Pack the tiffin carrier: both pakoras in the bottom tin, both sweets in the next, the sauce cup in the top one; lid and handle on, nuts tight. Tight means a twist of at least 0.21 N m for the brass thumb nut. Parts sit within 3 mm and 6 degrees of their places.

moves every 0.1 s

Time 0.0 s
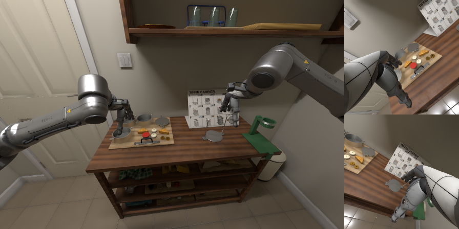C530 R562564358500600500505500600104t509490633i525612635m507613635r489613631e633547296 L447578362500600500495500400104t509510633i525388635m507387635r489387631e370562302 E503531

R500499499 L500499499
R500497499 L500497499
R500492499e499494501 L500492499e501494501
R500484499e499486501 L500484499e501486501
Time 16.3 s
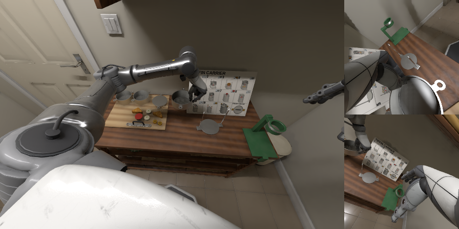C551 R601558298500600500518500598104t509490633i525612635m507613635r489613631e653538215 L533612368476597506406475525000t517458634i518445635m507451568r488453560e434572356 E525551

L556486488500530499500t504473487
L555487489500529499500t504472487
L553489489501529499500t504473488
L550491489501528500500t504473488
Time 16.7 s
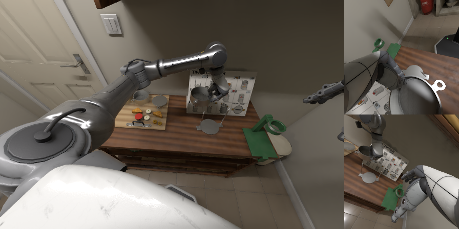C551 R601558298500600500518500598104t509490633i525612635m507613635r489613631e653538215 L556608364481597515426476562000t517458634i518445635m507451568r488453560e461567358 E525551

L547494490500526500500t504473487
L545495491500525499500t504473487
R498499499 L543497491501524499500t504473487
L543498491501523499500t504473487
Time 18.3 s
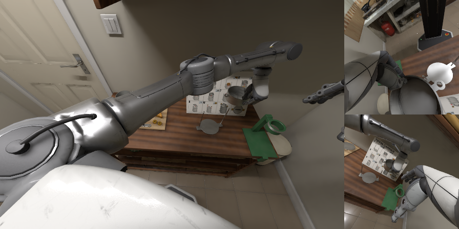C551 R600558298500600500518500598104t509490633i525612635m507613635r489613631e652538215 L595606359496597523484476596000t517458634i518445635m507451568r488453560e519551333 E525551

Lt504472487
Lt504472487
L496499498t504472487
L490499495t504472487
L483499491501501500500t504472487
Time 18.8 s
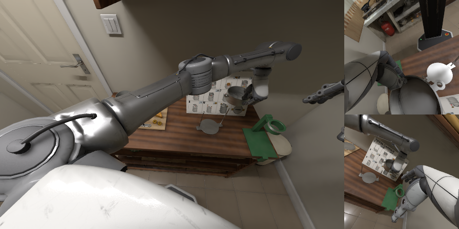C551 R600558298500600500518500598104t509490633i525612635m507613635r489613631e652538216 L594606358496597524484476596000t517458634i518445635m507451568r488453560e516553335 E525551

L474501487t504472487e465515527
L468502483500501500500t504472487i505523489e461514527
L464502481499501500500t504472487
L464502481499502500500t504472487
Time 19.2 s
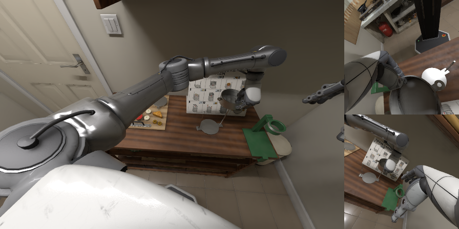C551 R600558298500600500518500598104t509490633i525612635m507613635r489613631e653538215 L582608352496597525486475596000t517458634i518445635m507451568r488453560e499559347 E525551

L466502481t504472487
L467502481499501501500t504472487
L468504483499501501500t504472487
L472508485t504472487
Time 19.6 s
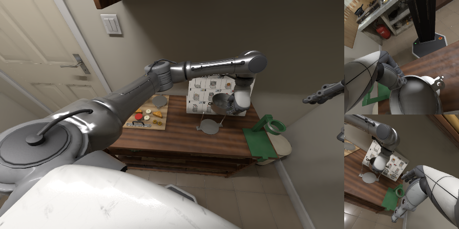C551 R601558298500600500518500598104t509490633i525612635m507613635r489613631e653538215 L569609344497597525488475596000t517458634i518445635m507451568r488453560e485565353 E525551

L483514491t504472487
L493517496t504472487
L498517499t504472487
L499515499t504472487
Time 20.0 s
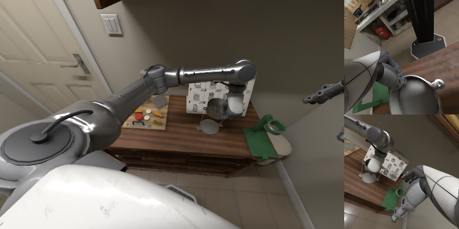C551 R601558298500600500518500598104t509490633i525612635m507613635r489613631e653538215 L565616342497597524488476596000t517458634i518445635m507451568r488453560e481570353 E525551

L498508499t504472487
L498501499t504472487
Lt504472487
Lt504472487
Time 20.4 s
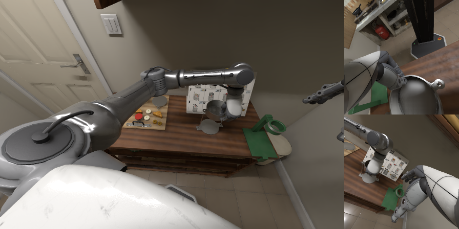C551 R601558298500600500518500598104t509490633i525612635m507613635r489613631e653538215 L565618342496597524488476596000t517458634i518445635m507451568r488453560e481572353 E525551

Lt504472487
Lt504472487
Lt504472487
Lt504472487
Lt504472487
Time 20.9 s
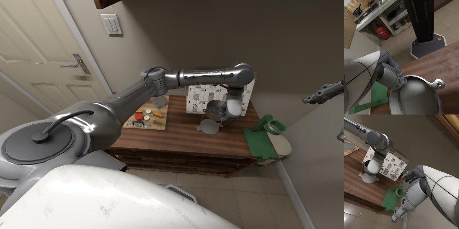C551 R601558298500600500518500598104t509490633i525612635m507613635r489613631e653538215 L565618342496597524488476596000t517458634i518445635m507451568r488453560e481572353 E525551

Lt504472487
L498499500t504472487
L497499500t504472487
Lt504472487
Lt504472487
Lt504472487
Lt504472487
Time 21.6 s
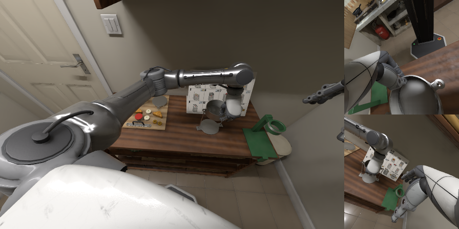C551 R601558298500600500518500598104t509490633i525612635m507613635r489613631e653538215 L564618342496597524488476596000t517458634i518445635m507451568r488453560e481572353 E525551

L499501499501501501500t504472487
L500505499503502501500t504472487
L500508499503502501500t504472487
L500508499t504472487
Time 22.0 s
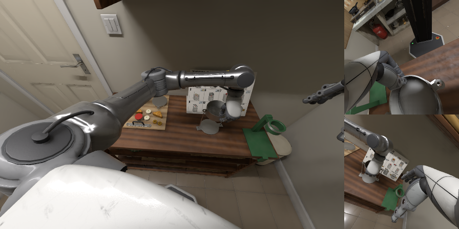C551 R601558298500600500518500598104t509490633i525612635m507613635r489613631e653538215 L565621342496596527490473596000t517458634i518445635m507451568r488453560e482572352 E525551

L499508499t504472487
L498508499t504472487
L498506499t504472487
Lt504472487
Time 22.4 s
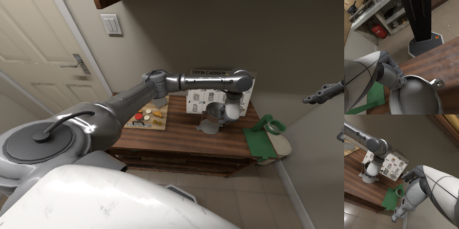C551 R601558298500600500518500598104t509490633i525612635m507613635r489613631e653538215 L565624342495596527491473596000t517458634i518445635m507451568r488453560e482574352 E525551

Lt504472487
Lt504472487
Lt504472487
Lt504472487
Lt504472487
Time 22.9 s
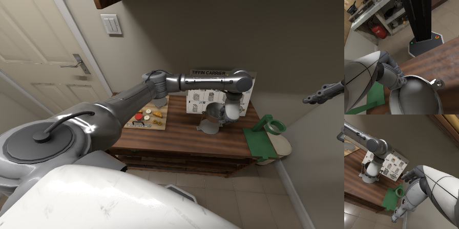C551 R601558298500600500518500598104t509490633i525612635m507613635r489613631e653538215 L565624342496596527491473596000t517458634i518445635m507451568r488453560e482574352 E525551

Lt504472487
Lt504472487
L499503500t504472487
L499512500501499501500t504472487
L499522500t504472487
L499530500t504472487
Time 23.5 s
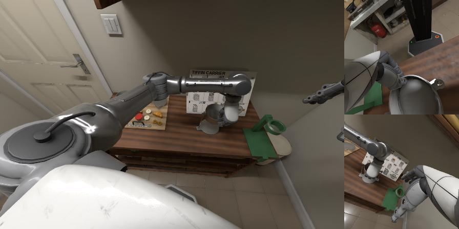C551 R601558298500600500518500598104t509490633i525612635m507613635r489613631e653538215 L565628342494596527490472596000t517458634i518445635m507451568r488453560e483577351 E525551

L498535500t504472487
L498537499t504472487
L498536499t504472487
L499531499t504472487
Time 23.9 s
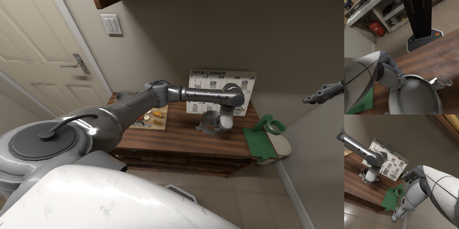C551 R601558298500600500518500598104t509490633i525612635m507613635r489613631e653538215 L565645342494596527490472596000t517458634i518445635m507451568r488453560e483585348 E525551

L499524499t504472487
L499515499t504472487
L498508499t504472487
Lt504472487
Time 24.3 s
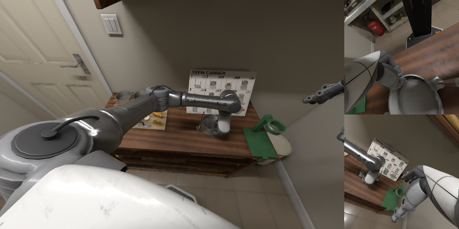C551 R601558298500600500518500598104t509490633i525612635m507613635r489613631e653538215 L565653342494596527490472596000t517458634i518445635m507451568r488453560e483588346 E525551

Lt504472487
Lt504472487
Lt504472487
Lt504472487
Lt504472487
Lt504472487
Lt504472487
L499500500t502485494i502512495
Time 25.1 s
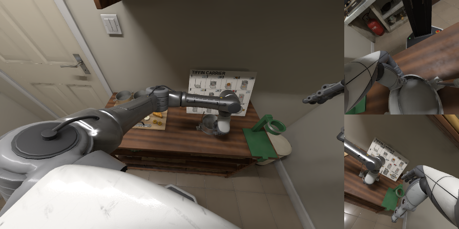C551 R601558298500600500518500598104t509490633i525612635m507613635r489613631e653538215 L565653342494596527490472596000t517458634i518445635m507451568r488453560e483588346 E525551

Lt500501500i500501500
Li500499500
hold
Lt500500499i500499500
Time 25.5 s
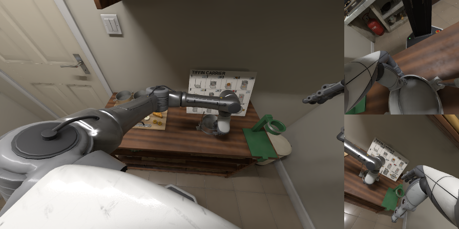C551 R601558298500600500518500598104t509490633i525612635m507613635r489613631e653538215 L565654342494596527490472596000t517460634i518443635m507451568r488453560e483589346 E525551

hold
Lt499504500i499495500m500500501
Lt498509500i498489499m500500502r500502505
Lt498511500i498483498m500502507r501503507
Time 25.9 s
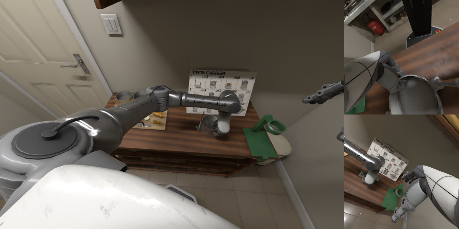C551 R601558298500600500518500598104t509490633i525612635m507613635r489613631e653538215 L565654342494596527490472596006t516466634i517436635m507451569r489455563e483589346 E525551

Lt499508501i499488500m500501505r501503507
Li500495501m500501507r500501506
Lt500501501m500500506r500500504
Li500502500m500500506
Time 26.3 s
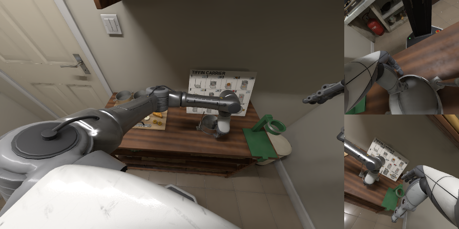C551 R601558298500600500518500598104t509490633i525612635m507613635r489613631e653538215 L565654342494596527490472596016t515472635i517427636m507453578r489457570e483589346 E525551

Lm500500502
Lm500500501
hold
L499494499
L498485499
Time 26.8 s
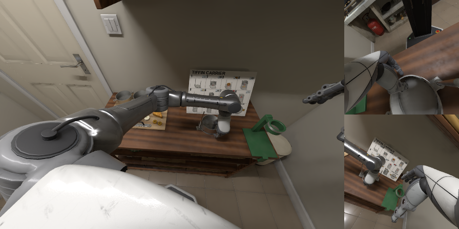C551 R601558298500600500518500598104t509490633i525612635m507613635r489613631e653538215 L565652342494596527490472595015t515471635i516428635m507453579r489456571e483588346 E525551

L497475500e500486507
L496468501e498482509
L490460504499501500500
L479453509
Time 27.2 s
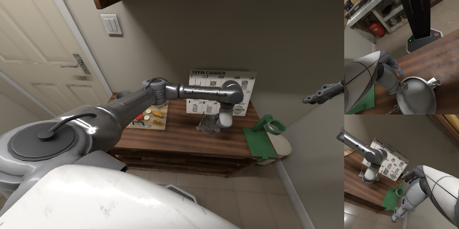C551 R601558298500600500518500598104t509490633i525612635m507613635r489613631e653538215 L562638343495596527491472596015t515471635i516428635m507453580r489456571e480582350 E525551

L470447513498502500500
L466445515497502500500
L461454517497502500500
L454469520496503500500
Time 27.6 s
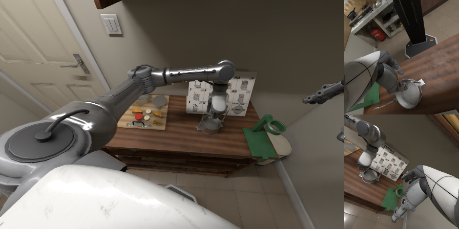C551 R601558298500600500518500598104t509490633i525612635m507613635r489613631e653538215 L548617350497597525493475597015t515471635i516428635m507453580r489456571e467572357 E525551

L447489523495503500500
L443505526495503500500
L441515527496503501500
L441519526496504501500e454502497
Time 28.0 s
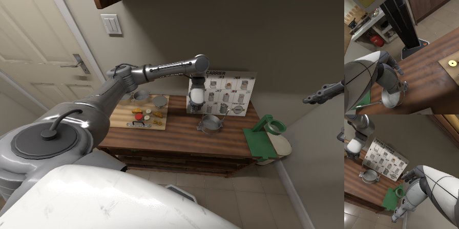C551 R601558298500600500518500598104t509490633i525612635m507613635r489613631e653538215 L524620361499598519498481598015t515471635i516428635m507453580r489456571e447572358 E525551

L441519526496504500500
L441518526496503500500
L442518526496503501500
L442518525496504501500e468490495
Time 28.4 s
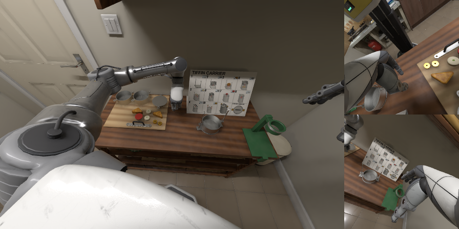C551 R601558298500600500518500598104t509490633i525612635m507613635r489613631e653538215 L500628371500599512503488599015t515471635i516428635m507453580r489456571e429572355 E525551

L444518524496503500500e471488495
L449515523497503500500e477494494
L459512518498503500500e485499495
L471509513498502501500
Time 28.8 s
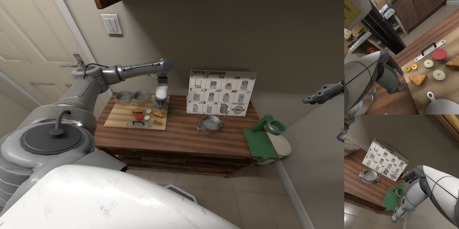C551 R601558298500600500518500598104t509490633i525612635m507613635r489613631e653538215 L481634380501600508508492599015t515471635i516428635m507453580r489456571e417569352 E525551

L483505507
hold
hold
L500499499
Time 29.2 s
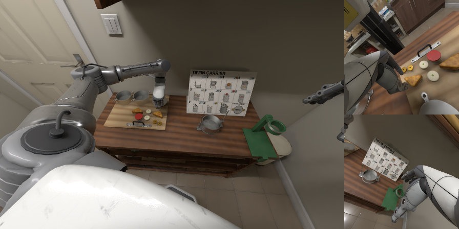C551 R601558298500600500518500598104t509490633i525612635m507613635r489613631e653538215 L478635381500600507508493599015t515471635i516428635m507453580r489456571e416569352 E525551

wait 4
L500499499
hold
L500499499
hold
hold
L495507497t500503499i500497500
L491515496t499506499i500493500
